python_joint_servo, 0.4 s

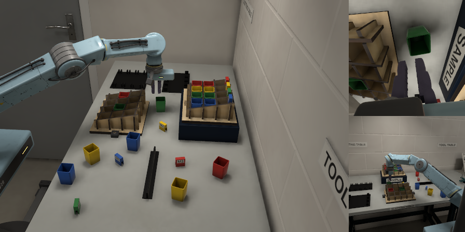R joints -22 63 29 39 -57 99 -88, 665 352 102, 0 0 -100, 99 13 0, 13. Torso joints 489. Base. Camera 782 -785 731, -2 83 -55, 100 4 2
arm.servo_j([-0.379, 1.101, 0.511, 0.677, -0.987, 1.725, -1.534])
arm.gripper.move(0.013)
torso.move(0.489)
base.move(0.000, 0.000, 0.000)

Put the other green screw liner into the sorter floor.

arm.servo_j([-0.369, 1.112, 0.532, 0.683, -0.966, 1.691, -1.518])
